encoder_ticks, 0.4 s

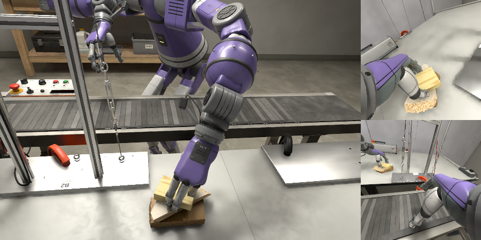R joints 122 23 -86 128 -131 75 -78, 428 109 163, -5 38 -92, 97 24 5, 96, tips 15 -10 124, 24 103 125, 7 103 126, -10 40 66. L joints -50 119 48 48 140 -30 -13, 620 557 36, 9 -19 -98, -94 -33 -2, 52, tips 15 -13 124, 23 -80 125, 6 -80 125, -10 -43 56. Torso joints 314. Camera 910 754 472, -68 -47 -57, -60 79 6
3432,2311,1068,3499,558,2906,1160,96,15,-10,124,24,103,125,7,103,126,-10,40,66,1483,3402,2595,2590,3640,1710,1903,52,15,-13,124,23,-80,125,6,-80,125,-10,-43,56,314

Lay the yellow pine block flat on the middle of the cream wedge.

3432,2311,1068,3498,558,2906,1160,96,15,-10,124,23,102,126,7,104,126,-10,40,66,1486,3402,2593,2592,3637,1709,1906,58,15,-11,124,23,-84,125,6,-83,125,-10,-43,56,314
